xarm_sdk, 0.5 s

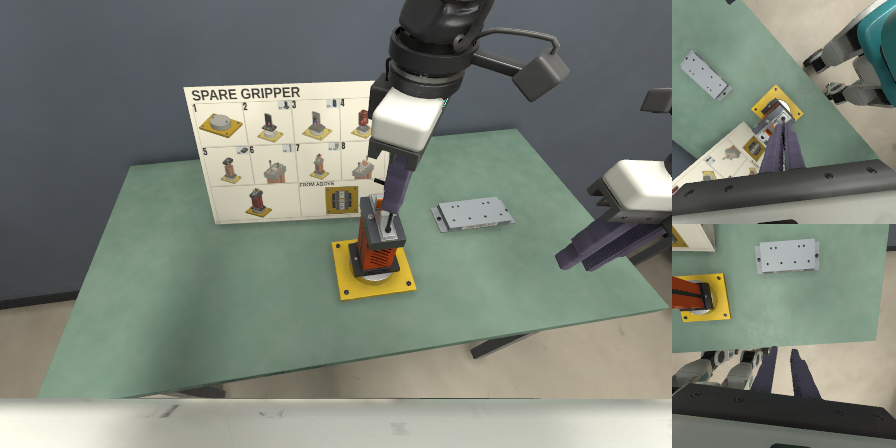R 335 -349 1003, 0 0 -100, -6 -100 0, 24. L 394 -79 1064, 0 0 -100, -89 45 0, 4. Base. Head 0 54. Camera 143 0 1358, 58 0 -81, 0 -100 0
right.set_servo_cartesian([334.7, -348.6, 1003.1, -180.0, -0.3, -3.6])
right.set_gripper_position(162)
left.set_servo_cartesian([394.1, -78.8, 1063.5, -179.8, -0.1, -116.9])
left.set_gripper_position(29)
base.move(0.0, 0.0, 0.0)
head.move(0.1, 54.4)

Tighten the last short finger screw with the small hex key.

right.set_servo_cartesian([334.7, -348.7, 1003.0, -180.0, -0.3, -3.6])
left.set_servo_cartesian([395.5, -78.8, 1059.8, -180.4, -0.1, -138.7])
left.set_gripper_position(0)
head.move(0.1, 54.3)
